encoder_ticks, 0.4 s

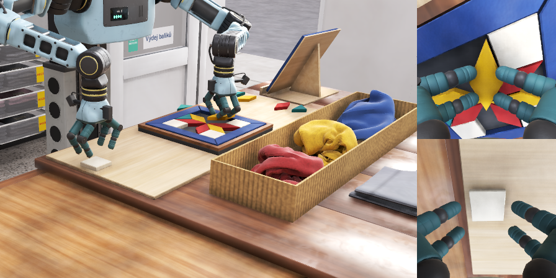R joints 58 84 -77 109 -100 74 115, 397 -401 51, 0 0 -100, -3 100 0, 57, tips 19 -37 119, 19 36 119, -19 36 119, -19 -37 119. L joints 60 24 -75 94 -117 93 43, 451 58 40, 0 0 -100, 93 -38 0, 19, tips 19 17 109, 19 -18 109, -19 -17 109, -19 16 109. Torso joints 675. Base. Camera 1428 -1368 594, -55 77 -34, 80 60 5
2712,3002,1172,3293,915,2885,3355,57,19,-37,119,19,36,119,-19,36,119,-19,-37,119,2726,2326,1190,3118,711,3104,2538,19,19,17,109,19,-18,109,-19,-17,109,-19,16,109,675,0,0,2048

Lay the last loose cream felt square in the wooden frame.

2708,2997,1170,3289,912,2880,3353,58,19,-37,119,19,37,120,-19,37,120,-19,-37,119,2724,2328,1189,3118,710,3101,2537,4,19,11,106,19,-9,104,-19,-9,104,-19,8,104,675,0,0,2048
